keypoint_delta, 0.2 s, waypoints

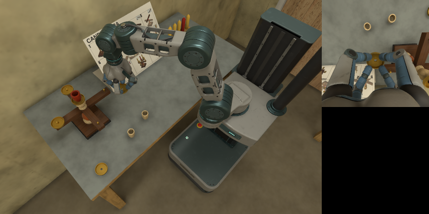R -162 744 553, 1 100 0, -100 1 5, 34, tips 0 -26 155, 26 0 156, 0 27 155, -26 0 155. Base. Camera 938, 1 86 52, 100 -1 0

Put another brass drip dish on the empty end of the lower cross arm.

R447494506483501509513500490t500504498i491500497m500492496r508500497 B500500500
